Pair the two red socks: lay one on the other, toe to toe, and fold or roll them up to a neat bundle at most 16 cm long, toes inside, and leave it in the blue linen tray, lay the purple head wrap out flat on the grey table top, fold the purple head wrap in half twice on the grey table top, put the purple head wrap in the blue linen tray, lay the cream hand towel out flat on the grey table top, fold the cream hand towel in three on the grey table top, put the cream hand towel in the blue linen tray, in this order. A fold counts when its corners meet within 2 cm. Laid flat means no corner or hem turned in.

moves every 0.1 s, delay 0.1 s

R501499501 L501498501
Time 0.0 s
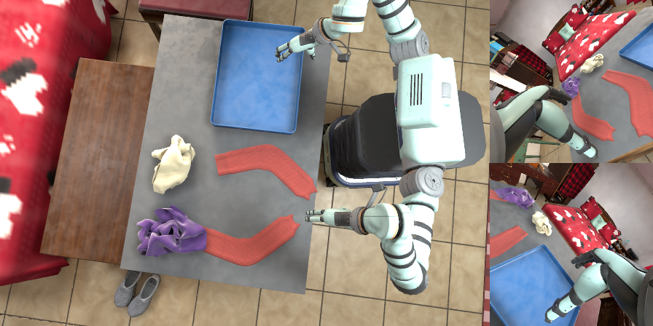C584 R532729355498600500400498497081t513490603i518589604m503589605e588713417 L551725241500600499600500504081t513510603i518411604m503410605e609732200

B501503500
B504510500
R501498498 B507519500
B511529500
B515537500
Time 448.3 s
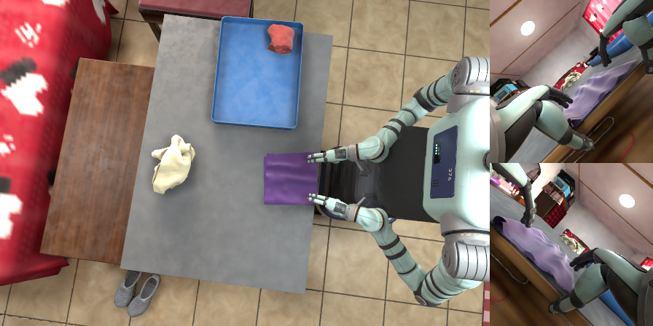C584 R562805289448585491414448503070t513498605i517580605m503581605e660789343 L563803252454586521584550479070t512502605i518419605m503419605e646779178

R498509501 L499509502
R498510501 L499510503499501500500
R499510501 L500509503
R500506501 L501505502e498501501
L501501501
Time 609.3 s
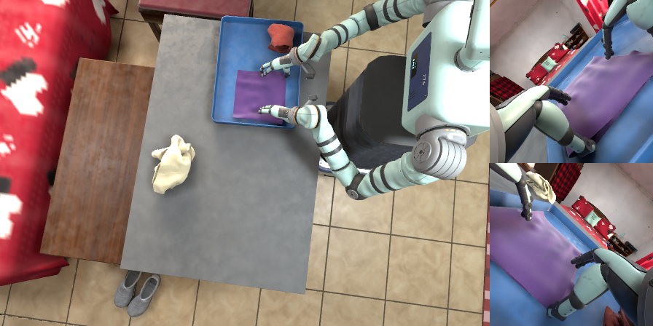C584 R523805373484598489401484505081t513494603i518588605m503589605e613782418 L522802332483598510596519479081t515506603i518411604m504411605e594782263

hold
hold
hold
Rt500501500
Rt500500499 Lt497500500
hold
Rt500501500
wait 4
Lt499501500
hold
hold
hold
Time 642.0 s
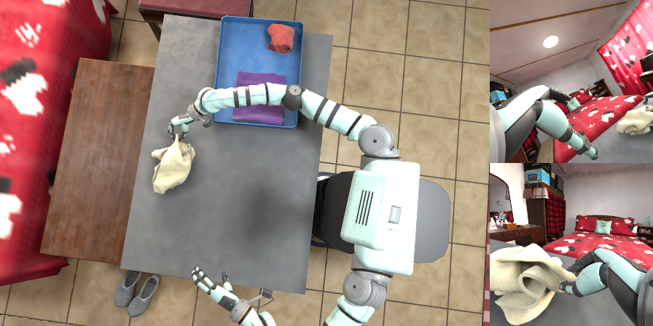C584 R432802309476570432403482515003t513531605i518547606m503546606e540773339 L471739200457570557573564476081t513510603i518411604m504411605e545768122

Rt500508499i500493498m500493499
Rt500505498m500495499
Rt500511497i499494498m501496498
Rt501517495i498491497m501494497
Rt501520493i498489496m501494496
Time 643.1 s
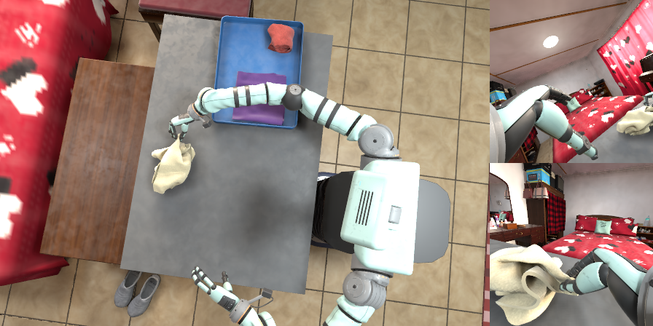C584 R432801309476570433403482515001t513530606i517543606m503544606e540772340 L471740200457570558573564476081t513509604i518413604m504411605e545768122

R510463495509502501500 L503501502503502497500t500489500i500506500m500512500
R513462491512502502500 L503501502503503496500t500497500m500502500
R515463488514502502500 L503501502504503496500t500498500i500505500m500501500
R515465486515503502500e504462503 L503501502505503496500t500499500i500503500m500502500
R515466484515504502500 L503502502505503496500t500497500m500505500
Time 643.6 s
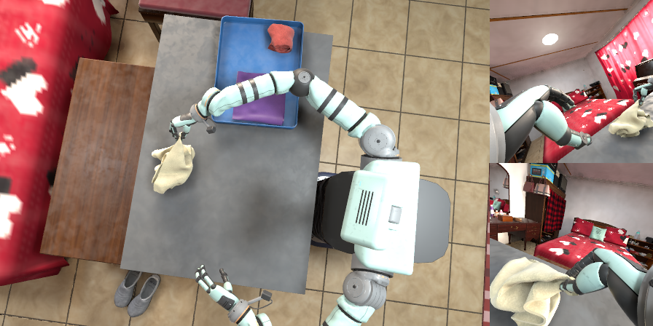C584 R437783306472581448404476514001t513530606i517543606m503544606e544756348 L472741201464568564576561477058t513495605i518427605m504423605e545769122

R516467484515504502500 L503502502504503496500t500497500
R516466485515504502500 L503501502504503496500i500502500m499500500
R517466485514505502500 L504501503505503496500t500493500i500505500m500501500
R518466485514505502500 L504501503505503496500t500499500i500501500
R518466485514504502500 L503501502504503496500i500498500m500502500
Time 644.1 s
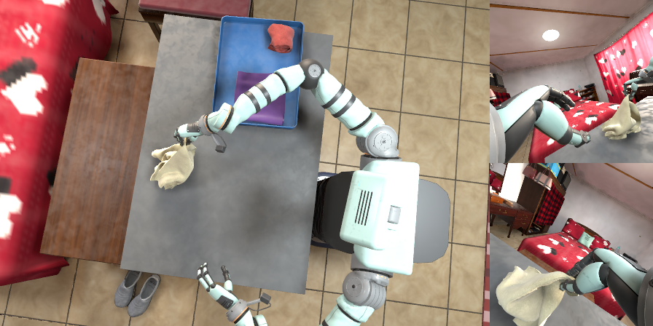C584 R445765299464590475407467514001t513530606i517543606m503544606e547739347 L473743203474564572579557478050t513492605i518431605m503427605e545772122

R519467484513504502500 L502502502504502496500i500497500
R520469484513505501500 L503501502504502497500
R520469484513505501500 L503501502504502497500
R520468485513505502500e500475481 L503501502504502496500
R520468485512505502500 L503501503505503496500
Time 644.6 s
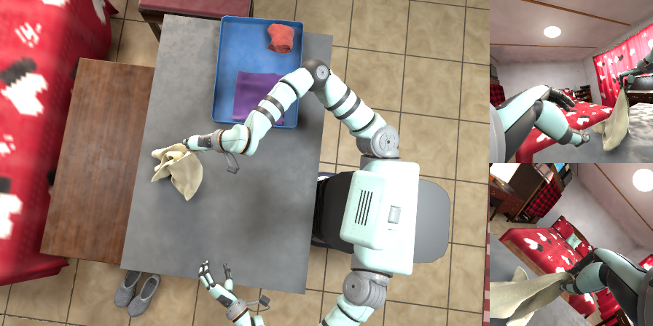C584 R455747292459591502410460513000t513531606i517543606m503544606e547726340 L474744204482560578582553478049t512491605i518430605m503429605e545775123

R519468486512506501500 L503501503505503497500
R517468486512506501500 L503502503505502496500
R516467487512506501500 L503502503505502496500
R517467487512506501500 L504502504505503496500
R517467488511505501500 L504502503505502496500
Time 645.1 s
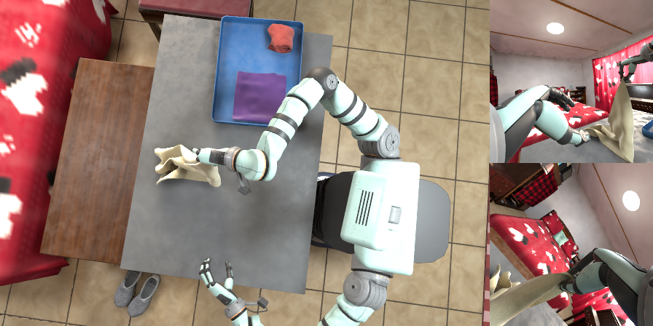C584 R465729285458587528412454513000t513531606i517543606m503544606e549713329 L475746205490553584585549480050t512491605i518430605m503429605e545779124

R517467489510505501500 L503501503505502496500
R516468491510506501500 L503501504505502496500
R514471492509505501500 L503502503505502496500
R511478494507503501500 L503501503504502497500
R507485497504502501500 L503500502503501498500
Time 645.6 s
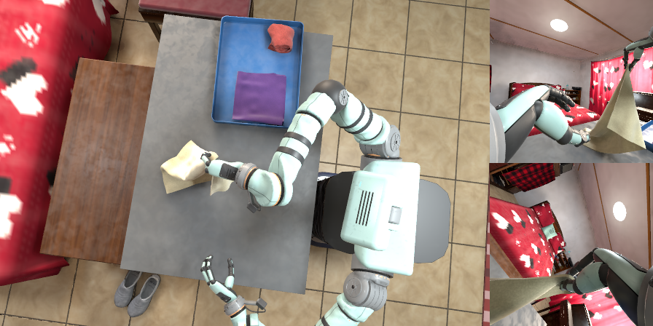C584 R473712280461578548414450512000t513531606i517543606m503544606e552703316 L477748207497545589588544481050t512491605i518430605m503429605e545782125

R504492499502502501500 L502499502
hold
R502498501
hold
hold
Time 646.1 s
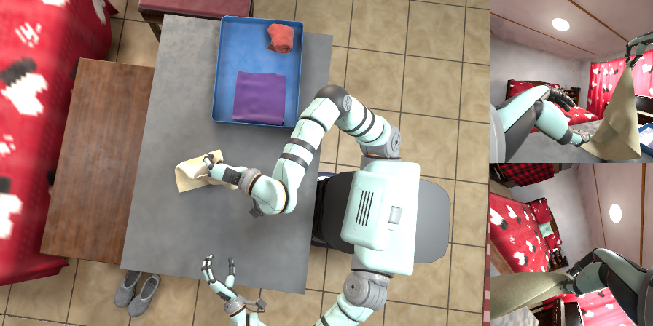C584 R475708278461576552415448512000t513531606i517543606m503544606e553701313 L477748207499542591588543481050t512491605i518430605m503429605e545783125

hold
R501499502 L502498501
hold
L502498501
hold
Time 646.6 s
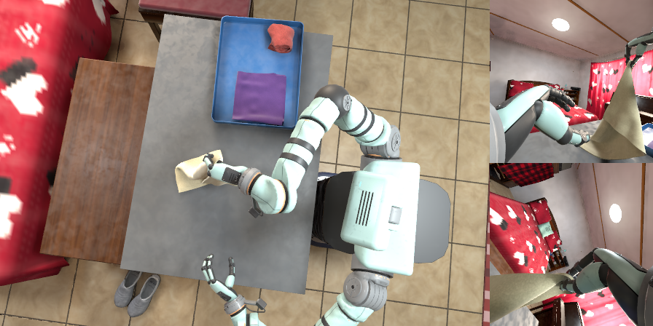C584 R474708279461576552415448512000t513531606i517543606m503544606e553701313 L477748207499542591588543481050t512491605i518430605m503429605e545783125

L502498501
hold
R502497501 L502497501
R503492501e500496498 L502492501e500493501
R504485500e502490497 L503485500500500501500e503484500
